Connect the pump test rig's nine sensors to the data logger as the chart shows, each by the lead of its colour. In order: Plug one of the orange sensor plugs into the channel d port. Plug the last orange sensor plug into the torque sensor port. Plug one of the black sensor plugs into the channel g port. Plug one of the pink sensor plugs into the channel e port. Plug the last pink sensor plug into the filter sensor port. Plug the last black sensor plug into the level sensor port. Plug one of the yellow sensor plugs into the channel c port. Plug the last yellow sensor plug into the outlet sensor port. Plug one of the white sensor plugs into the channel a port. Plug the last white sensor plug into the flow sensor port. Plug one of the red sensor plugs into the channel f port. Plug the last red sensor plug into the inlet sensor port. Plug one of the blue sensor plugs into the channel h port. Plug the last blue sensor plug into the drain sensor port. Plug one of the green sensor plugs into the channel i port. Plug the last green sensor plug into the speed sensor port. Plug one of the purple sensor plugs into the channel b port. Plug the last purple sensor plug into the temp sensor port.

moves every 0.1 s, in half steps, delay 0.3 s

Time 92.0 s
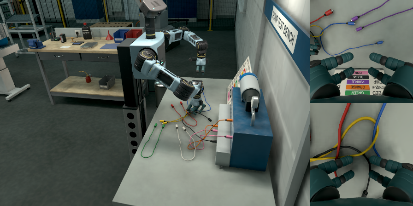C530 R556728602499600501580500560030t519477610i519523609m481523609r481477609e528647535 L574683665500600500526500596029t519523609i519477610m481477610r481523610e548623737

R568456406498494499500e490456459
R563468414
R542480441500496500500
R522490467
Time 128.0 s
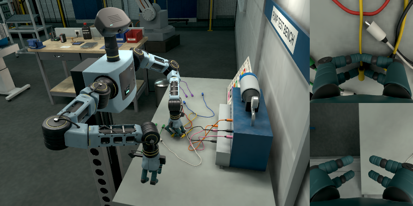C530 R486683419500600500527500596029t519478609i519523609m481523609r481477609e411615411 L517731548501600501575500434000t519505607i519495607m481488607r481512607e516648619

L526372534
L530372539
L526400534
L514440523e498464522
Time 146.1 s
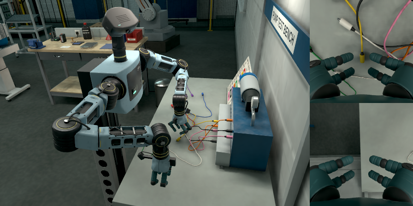C530 R495683416500600500527500596029t519478609i519523609m481523609r481477609e420615408 L523718536501600501571500429029t519523609i519478609m481478609r481522609e529645610

L507550509498476499500t500493496i500509495m500509495r500491495
L505568510500476500500t500498499i500503499m500503499r500497499
L503568507500484500500t500493497i500510495m500511495r500489495
L501554505t500499501i500502501m500502501r500498501
L498538503t500495498i500507497m500507497r500493497
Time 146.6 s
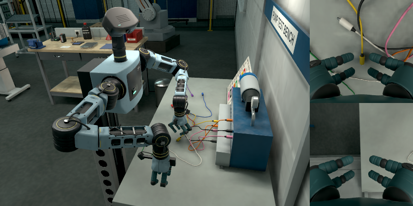C530 R495683416500600500527500596029t519478609i519523609m481523609r481477609e420615408 L523722537501600501576500435021t519519607i519482607m481482607r481518607e528648610

Lt500503502i500495504m500494504r500506504
L499508502t500503502
Lm500492505r500508505
Lm500496502
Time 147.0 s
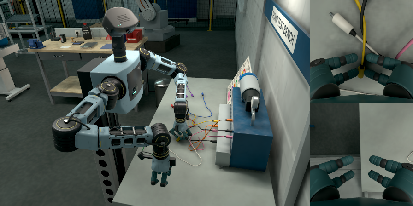C530 R495683416500600500527500596029t519478609i519523609m481523609r481477609e420615408 L524731537500600501579500438012t519515607i519487605m481487605r481513605e527651609

Lm500497502
Lt500501501
Lt500496501i500504501m500504501r500496501
hold
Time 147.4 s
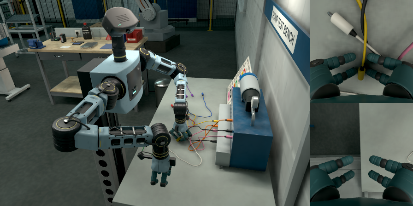C530 R495683416500600500527500596029t519478609i519523609m481523609r481477609e420615408 L524731537501600501579500438021t519518609i519482609m481482608r481518608e527651609

Lt500495500i500505500
Lt500495500i500505500m500505500r500495500
Lt500495500i500505500m500505500r500495500
Lt500495500i500505500m500499500r500501500
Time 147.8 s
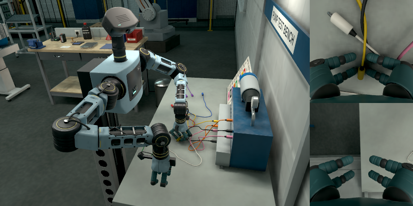C530 R495683416500600500527500596029t519478609i519523609m481523609r481477609e420615408 L524731537501600501579500438014t519515609i519485609m481485609r481515609e527651609

Lt500495500i500505500
Lt500495500i500505500
Lt500495500i500505500
Lt500498498i500504497m500504498r500496498
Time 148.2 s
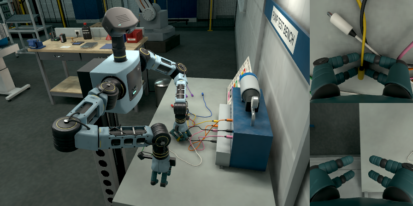C530 R495683416500600500527500596029t519478609i519523609m481523609r481477609e420615408 L524731537501600501579500438005t519510609i519489609m481486609r481514609e527651609

Lt500492493i500513490m500513492r500487492
Lt500487488i500519482m500520484r500480484
L498490503t500486487i500521480m500520483r500480483
L497468505
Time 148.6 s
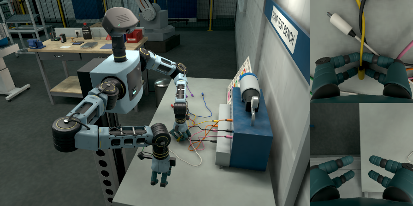C530 R495683416500600500527500596029t519478609i519523609m481523609r481477609e420615408 L524731537501600501579500438001t519508609i519491609m481486608r481514608e527651608

L503430514i500520481
L509392528
L516372540
L518372548
